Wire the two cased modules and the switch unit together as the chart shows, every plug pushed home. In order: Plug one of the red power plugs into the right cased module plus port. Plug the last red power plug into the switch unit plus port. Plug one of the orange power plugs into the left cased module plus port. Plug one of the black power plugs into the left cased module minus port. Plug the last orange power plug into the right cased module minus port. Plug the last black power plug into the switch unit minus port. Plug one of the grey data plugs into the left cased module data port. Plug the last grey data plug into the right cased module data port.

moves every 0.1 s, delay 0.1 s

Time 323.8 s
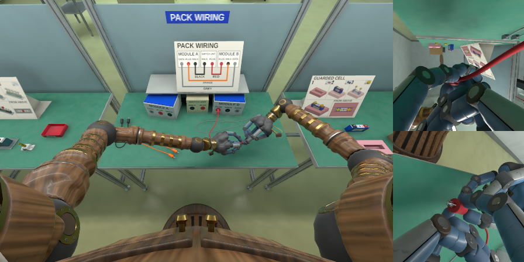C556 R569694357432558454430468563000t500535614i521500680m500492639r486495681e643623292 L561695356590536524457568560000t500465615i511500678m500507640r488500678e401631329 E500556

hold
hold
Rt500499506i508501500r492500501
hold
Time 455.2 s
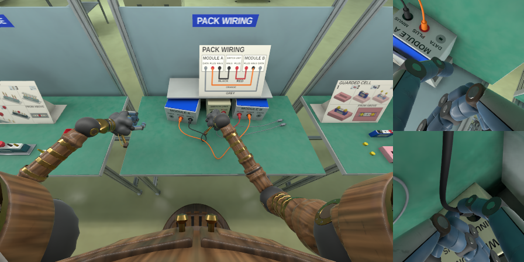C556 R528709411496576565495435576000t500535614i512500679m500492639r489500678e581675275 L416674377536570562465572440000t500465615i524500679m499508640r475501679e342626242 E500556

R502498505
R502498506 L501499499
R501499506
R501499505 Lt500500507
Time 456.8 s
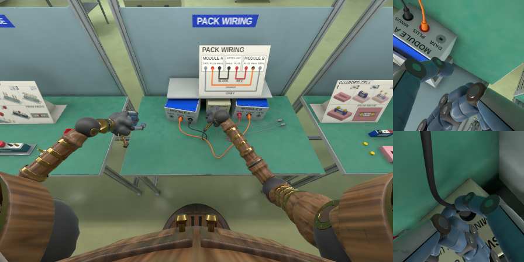C556 R528709418495576564495435576000t500535614i512492678m500492640r489491678e584671285 L416673378536570562465572440000t500465614i524500679m499508639r475501679e342627243 E500556

R503499512i487508493 Lt500501507
R503499512 Lt500501506
hold
R504500509
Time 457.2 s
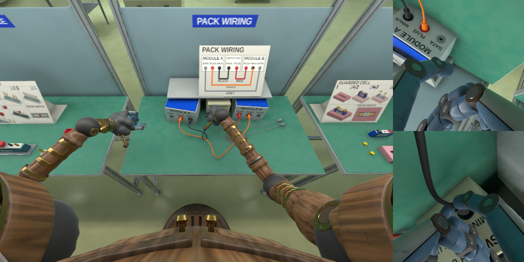C556 R528708420495577564495436576000t500535615i512491678m500492640r489490678e585670287 L416674378536570562465572440000t500465615i524500679m499508640r475501679e342627243 E500556

hold
Lt500500507
hold
R504501508
hold
Lt500501507
R504502508 Lt500501506
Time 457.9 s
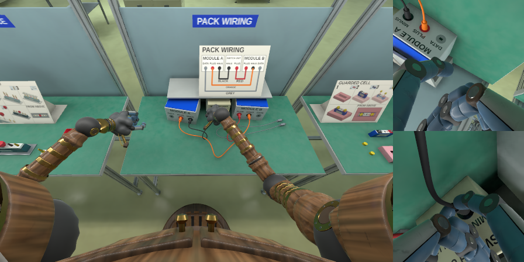C556 R528708420495577564495436576000t500535614i512491678m500492639r489490678e585670287 L416674378536570562465572440000t500465615i524500679m499507640r475501679e342627243 E500556

hold
hold
R503503501
R502504494 Lt500501507
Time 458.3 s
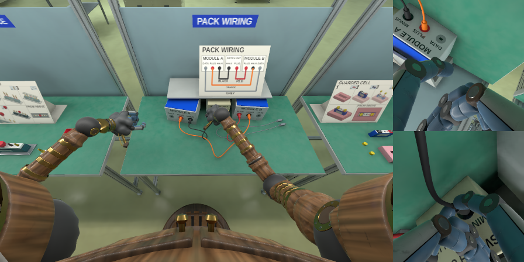C556 R528708419495576564495435576000t500535615i512493678m500492640r489492678e585670286 L416674378536570562465572440000t500465615i524500679m499508640r475501679e342627243 E500556

R501504493e498504491
R501502495t500499506
R501500500t500499507i487500493r512501494 Lt500500507
R501499504i486498492r512500493
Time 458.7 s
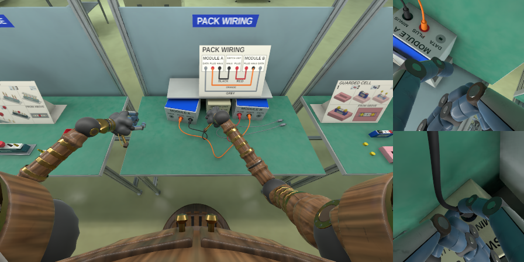C556 R528709417495576565495435576000t500535614i512500679m500492640r489499678e584671282 L416674377536570562465572440000t500465615i524500679m499508640r475501679e342626242 E500556

R501499504 Lt500501506
Ri486501492r512503493
R502501502
hold
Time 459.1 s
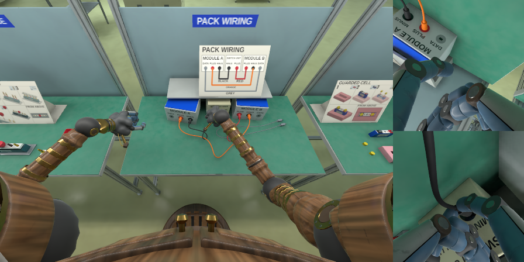C556 R528709418495576565495435576000t500535615i512497679m500492640r490496678e584671284 L416674378536570562465572440000t500466614i524500679m499508638r475501679e342626242 E500556

Rt500499506i508500501r492500501 Lt500500507
hold
Rr492500501
Rt500500507i508501500r492501500
Ri508501500r492501500
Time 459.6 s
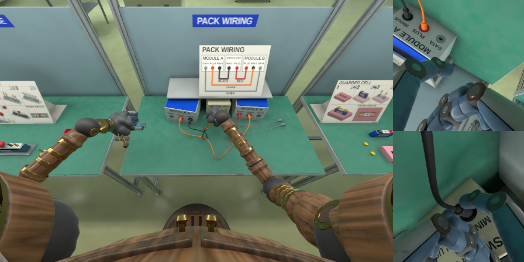C556 R528709418495576565495435576000t500535614i520497679m500492640r482496678e584671283 L416674377536570562465572440000t500465615i524500679m499508639r475501679e342626241 E500556

Ri508501500r492501500 Lt500501506
Ri503502500r495502500
Ri500502500r498503500
Rt500499506 Lt500500506
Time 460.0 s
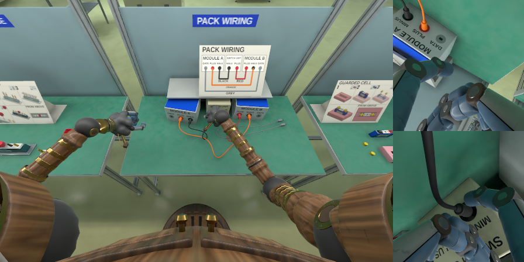C556 R528709418495576565495435575000t500535615i526499679m500492640r475498678e584671283 L416674377536570562465572440000t500466614i524500679m499508639r475501679e342626241 E500556

Rm500492487r500502501 Lt500500507
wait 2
R502489492t500500507
R503479485
R505472477501498500500 Lt500501506
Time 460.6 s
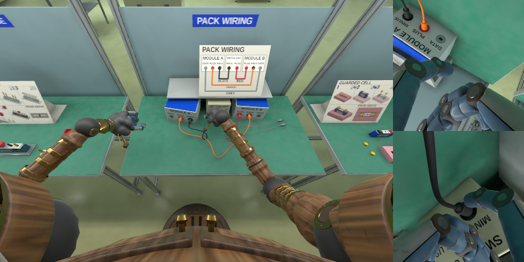C556 R529706416495576565495435575000t500535614i525499679m500492639r475500679e584672280 L416674377536570562465572440000t500465615i524500679m499508639r475501679e342626241 E500556

R508470472501495500500e500508477
R510471470501494500500e499508474
R512474470501494500500t500499506e494509472 Lt500500506
R511479472501494500500m500492488e486509472 Lt500500507
